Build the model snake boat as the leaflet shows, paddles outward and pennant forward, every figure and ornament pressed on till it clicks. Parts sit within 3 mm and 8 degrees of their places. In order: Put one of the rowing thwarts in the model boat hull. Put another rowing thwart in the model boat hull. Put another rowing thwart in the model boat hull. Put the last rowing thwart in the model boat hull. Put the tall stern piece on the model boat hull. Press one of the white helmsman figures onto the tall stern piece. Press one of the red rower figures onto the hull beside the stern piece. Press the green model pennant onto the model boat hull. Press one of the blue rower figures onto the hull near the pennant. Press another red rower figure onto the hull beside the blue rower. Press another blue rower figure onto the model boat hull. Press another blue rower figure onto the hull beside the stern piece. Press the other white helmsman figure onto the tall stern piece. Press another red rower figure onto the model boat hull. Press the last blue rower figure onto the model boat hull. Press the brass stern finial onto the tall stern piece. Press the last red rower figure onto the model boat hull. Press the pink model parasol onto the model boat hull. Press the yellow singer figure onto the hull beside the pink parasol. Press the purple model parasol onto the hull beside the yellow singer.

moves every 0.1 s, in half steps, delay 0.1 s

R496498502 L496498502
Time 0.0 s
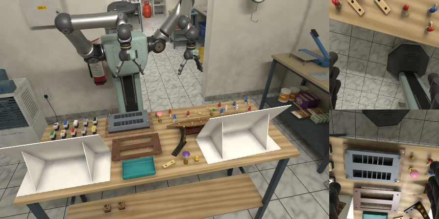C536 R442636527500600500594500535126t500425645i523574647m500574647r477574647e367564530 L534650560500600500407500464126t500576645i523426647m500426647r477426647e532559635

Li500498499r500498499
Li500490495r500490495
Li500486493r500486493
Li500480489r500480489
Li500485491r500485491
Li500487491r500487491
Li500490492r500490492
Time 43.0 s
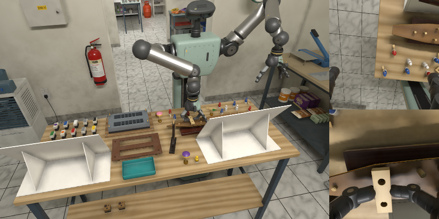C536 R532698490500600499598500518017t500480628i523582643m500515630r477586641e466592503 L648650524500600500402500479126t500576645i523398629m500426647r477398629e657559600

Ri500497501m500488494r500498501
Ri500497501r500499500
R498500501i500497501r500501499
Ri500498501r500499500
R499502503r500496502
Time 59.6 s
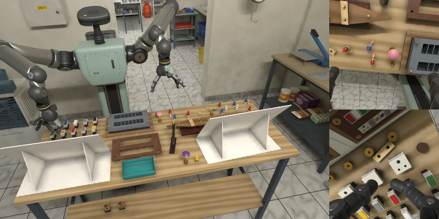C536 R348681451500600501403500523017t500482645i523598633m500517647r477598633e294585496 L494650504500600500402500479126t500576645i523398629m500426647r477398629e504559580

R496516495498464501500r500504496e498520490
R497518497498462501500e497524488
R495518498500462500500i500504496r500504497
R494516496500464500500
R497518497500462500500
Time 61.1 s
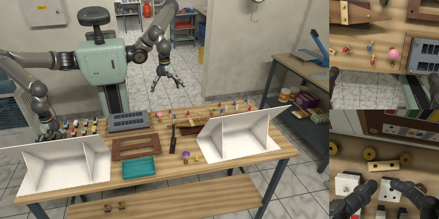C536 R347696448500600500409500459017t500482645i523601631m500517647r477602629e292597490 L494650504500600500402500479126t500576645i523398629m500426647r477398629e504559580

Ri500501499e501506497
hold
hold
hold
R501502502
R501504502
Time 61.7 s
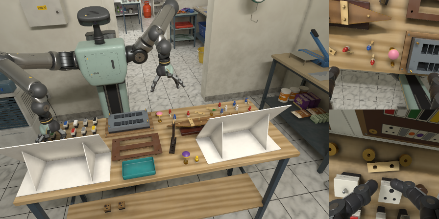C536 R347697448500600500409500459017t500482645i523602629m500517647r477602629e292598490 L494650504500600500402500479126t500576645i523398629m500426647r477398629e504559580

R500508500
R500512500
R502518499
R502522499
R500524500
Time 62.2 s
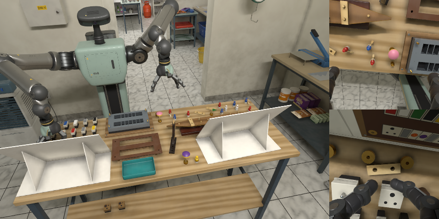C536 R347701447500600500409500459017t500482645i523602629m500517647r477602629e293600488 L494650504500600500402500479126t500576645i523398629m500426647r477398629e504559580

R500526500
R501526502
R501524502e501522491
R500520500e497526493
R499516503e498524494
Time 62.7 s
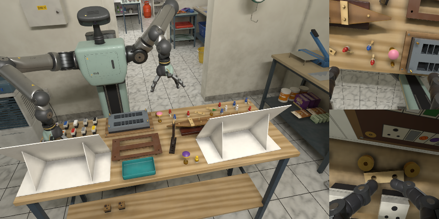C536 R347708447500600500409500459017t500482645i523602629m500517647r477602629e293605486 L494650504500600500402500479126t500576645i523398629m500426647r477398629e504559580

R499510503
R499506503
hold
hold
hold
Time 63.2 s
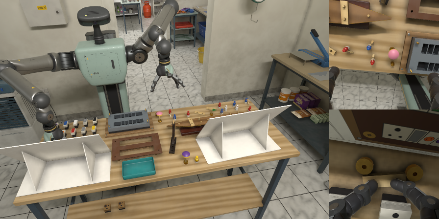C536 R348710447500600500409500459017t500482645i523602629m500517647r477602629e293607486 L494650504500600500402500479126t500576645i523398629m500426647r477398629e504559580

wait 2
R498502501500502500500
R498500501
R499500503500508500500
R497500503500512500500
R498500505500514500500
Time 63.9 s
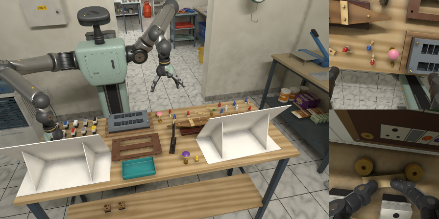C536 R347710447500600500407500464017t500482645i523602629m500517647r477602629e293607486 L494650504500600500402500479126t500576645i523398629m500426647r477398629e504559580

R499500507500516500500
R499500507500516500500t500499501
R499500507500514500500
R499500507500512500500
R499500507500510500500
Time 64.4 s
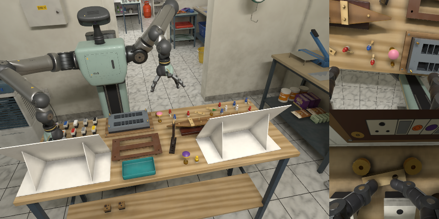C536 R347710448500600500403500477017t500482645i523602629m500517647r477602629e292608487 L494650504500600500402500479126t500576645i523398629m500426647r477398629e504559580

R499502507500506500500
R500502504500504500500
hold
hold
R498496501t500498500
R498492501t500497500m500501500
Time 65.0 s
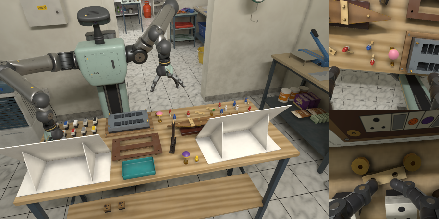C536 R347710449500600500402501481017t500482645i523602629m500517647r477602629e291608487 L494650504500600500402500479126t500576645i523398629m500426647r477398629e504559580

R499490503t500494500m500505500
R501490502t500492500m500508500
R500492500498498501500t500490500m500511500
R499496498500496500500t500489500m500512500
R499498498500496500500t500488500m500512500
